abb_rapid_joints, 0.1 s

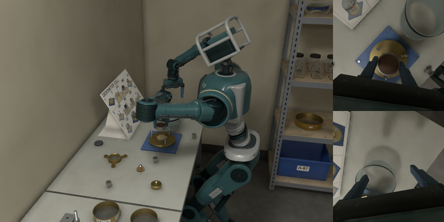R joints 125 57 -125 124 -77 76 -71, 369 -235 140, 0 0 -100, -75 -66 0, 110. L joints 105 42 -107 134 80 -62 41, 345 74 113, 20 -27 -94, -81 -59 0, 54. Torso joints 343. Base. Camera -175 1576 989, 28 -85 -45, -95 -30 -1
T_ROB_R: MoveAbsJ [125.2,56.8,-124.7,124.3,-76.7,76.4,-70.8], vmax, fine, tool0;
T_ROB_R: g_MoveTo 110.0;
T_ROB_L: MoveAbsJ [104.8,42.3,-107.1,134.5,80.0,-62.0,40.6], vmax, fine, tool0;
T_ROB_L: g_MoveTo 54.4;
Set_torso [342.8];
Set_base [0.0,0.0,0.0];

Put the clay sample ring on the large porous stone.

T_ROB_L: MoveAbsJ [103.2,41.1,-107.7,135.0,77.3,-61.4,42.7], vmax, fine, tool0;
T_ROB_L: g_MoveTo 44.9;
Set_base [-0.2,-0.1,0.0];
